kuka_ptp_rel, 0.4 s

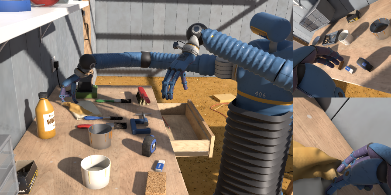R joints 91 76 -74 81 64 -68 40, 776 -781 176, 0 0 -100, 85 -52 0, 23, tips 16 13 144, 15 69 142, 6 34 80, -9 31 71. L joints 109 13 -75 93 65 -99 74, 741 -139 386, 0 0 -100, -100 0 0, 116, tips 15 27 139, 23 -111 142, 6 -111 142, -10 -112 137. Torso joints 236. Camera 1622 431 742, -73 -59 -35, -64 77 3

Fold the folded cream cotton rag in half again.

R: PTP_REL {A1 0.77, A2 -1.69, A3 0.20, A4 -1.01, A5 -2.13, A6 -4.32, A7 5.13}
R: GRIP(21.6)
R: SET_thumb({thumb_x 0.9, thumb_y 6.6, thumb_z 0.6})
R: SET_index({index_x 0.0, index_y -3.7, index_z -1.0})
